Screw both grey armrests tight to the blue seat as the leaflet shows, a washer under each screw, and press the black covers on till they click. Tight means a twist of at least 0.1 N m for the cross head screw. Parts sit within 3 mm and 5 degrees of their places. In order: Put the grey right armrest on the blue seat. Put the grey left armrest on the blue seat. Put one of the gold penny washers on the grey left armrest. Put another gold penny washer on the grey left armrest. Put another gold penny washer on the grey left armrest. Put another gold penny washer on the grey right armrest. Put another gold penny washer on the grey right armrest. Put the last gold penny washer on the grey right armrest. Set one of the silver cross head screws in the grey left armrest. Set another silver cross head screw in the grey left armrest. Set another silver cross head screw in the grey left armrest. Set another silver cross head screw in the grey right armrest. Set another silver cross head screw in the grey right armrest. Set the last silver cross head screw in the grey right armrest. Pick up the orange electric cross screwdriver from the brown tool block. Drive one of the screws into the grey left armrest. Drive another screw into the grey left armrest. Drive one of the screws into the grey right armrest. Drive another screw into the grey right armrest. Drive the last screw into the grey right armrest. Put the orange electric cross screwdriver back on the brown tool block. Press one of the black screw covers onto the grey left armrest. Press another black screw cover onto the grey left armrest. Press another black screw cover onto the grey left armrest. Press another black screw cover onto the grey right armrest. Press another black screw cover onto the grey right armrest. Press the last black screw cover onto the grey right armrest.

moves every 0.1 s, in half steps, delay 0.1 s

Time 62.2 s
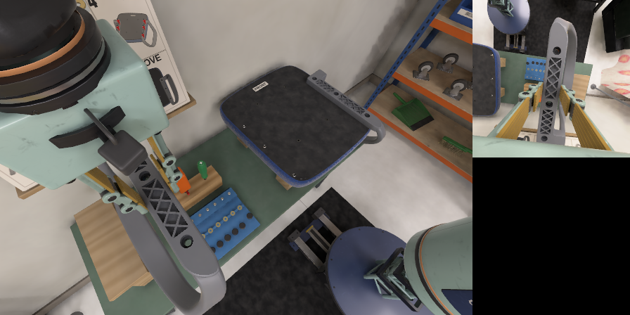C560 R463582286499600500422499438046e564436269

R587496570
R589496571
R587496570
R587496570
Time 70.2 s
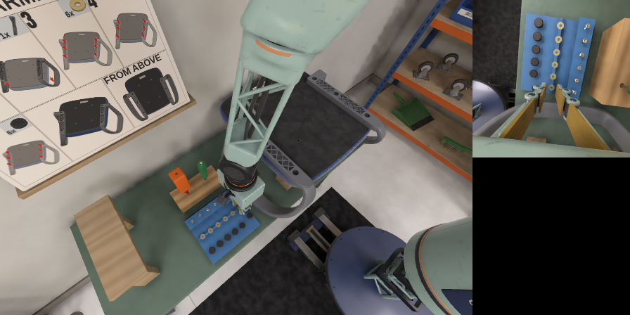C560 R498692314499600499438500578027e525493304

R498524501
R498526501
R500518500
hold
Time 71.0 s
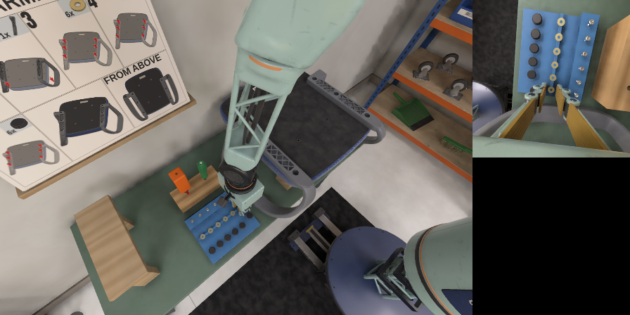C560 R498697314499600499437500578028e523497305

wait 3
R500500500500500500495
hold
hold
R501476502
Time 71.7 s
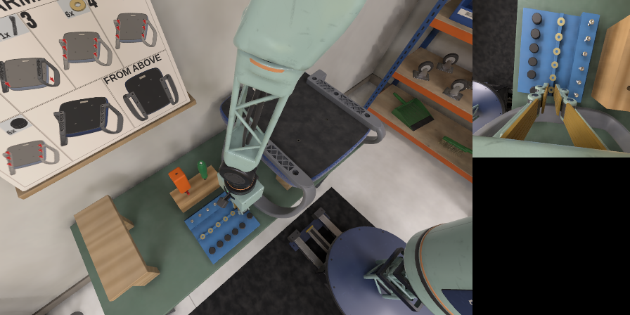C560 R498696314500600500438500578017e523497304

R500450506
R503424520
R507414536
R512406547
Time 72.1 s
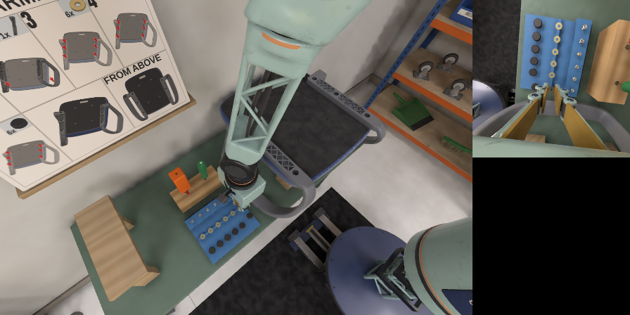C560 R498687316498600501437498578017e527489304

R511406551
R511406551
R512406553
R512404553
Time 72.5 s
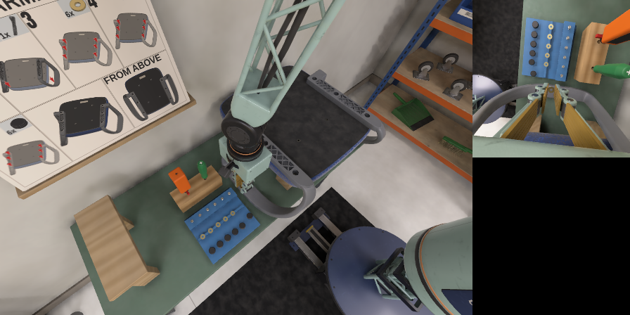C560 R500667326498600500437499578017e540472308

R512406555
R510410560
R506420573
R503440587
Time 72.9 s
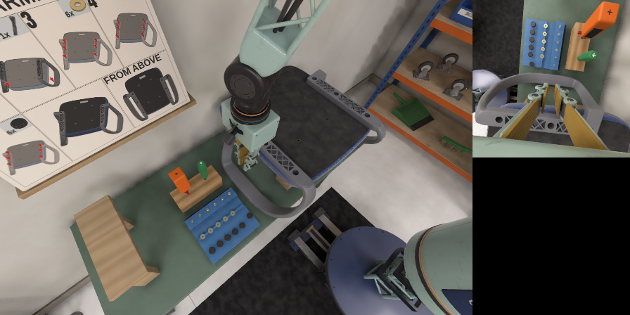C560 R503647337498600500437499578017e553459311

R502460600
R498484608
R496500608
R497512598
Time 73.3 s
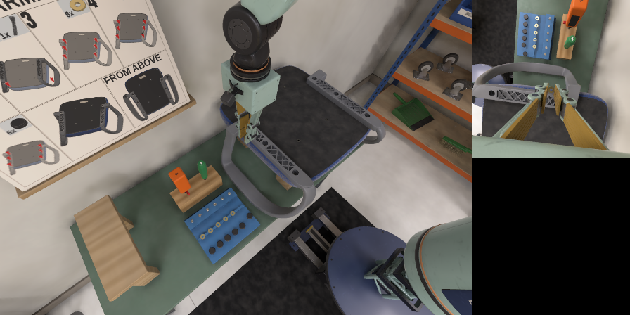C560 R503637357499600499437501578017e560457320

R496518581
R498526552
R499532524
R500522506
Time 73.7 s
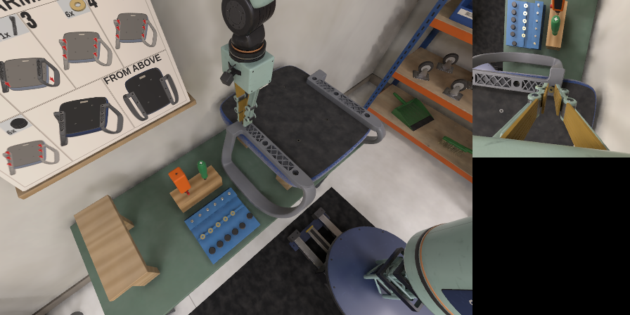C560 R502641374500600498437501578017e560464330

hold
R500502500
hold
hold
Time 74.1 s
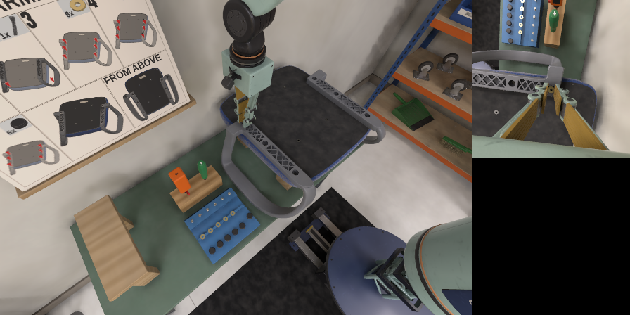C560 R502643375499600500437499578017e559465330

hold
R500500500500500500515
R500500500500500500507
hold
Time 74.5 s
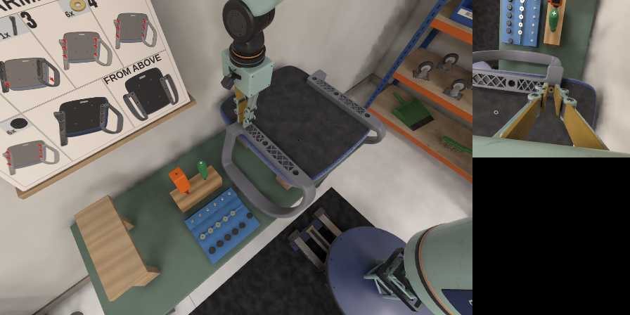C560 R502644375500600500437500578018e559466330

hold
hold
hold
hold
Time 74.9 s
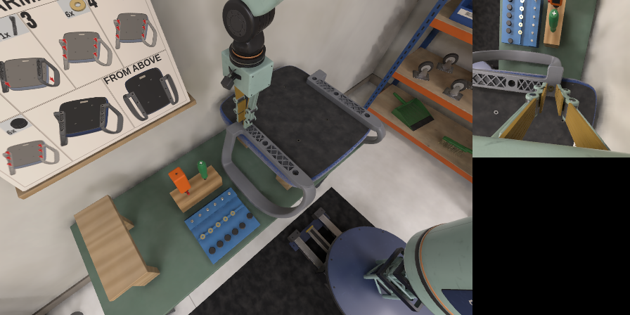C560 R502644375500600500437500578024e559466330

hold
R500482494
R501466485500500500504
R502466461
R504482437
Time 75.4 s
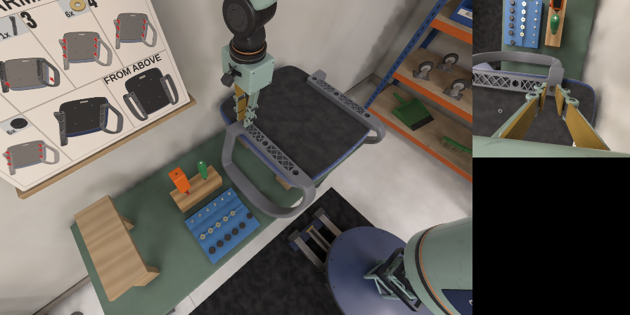C560 R502639373499600500438499578024e560463329

R504492409
R502494394
R499508391
R495526397497500499500
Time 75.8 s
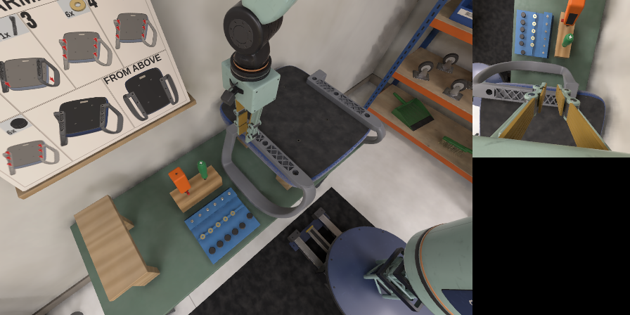C560 R503637353499600501438498578028e560456318

R488550408
R484566418
R481580428
R479586435
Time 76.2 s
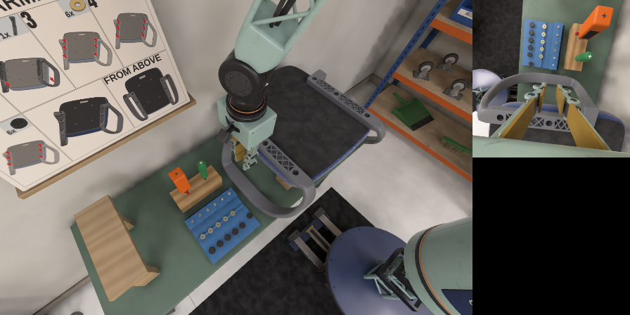C560 R500649334500600501438499578028e552459308

R478590438
R474592437
R475590435
R476588436
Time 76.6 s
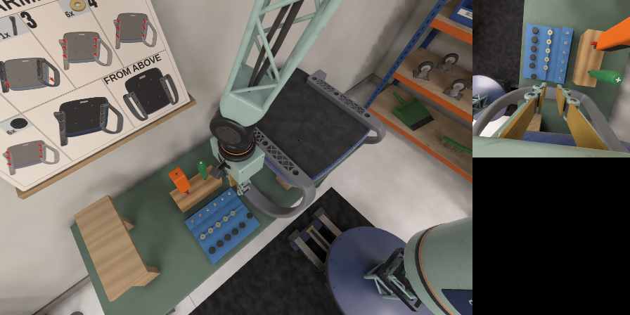C560 R495668321501600501438500578028e538472304

R479588444
R481588456
R488574475
R495556487
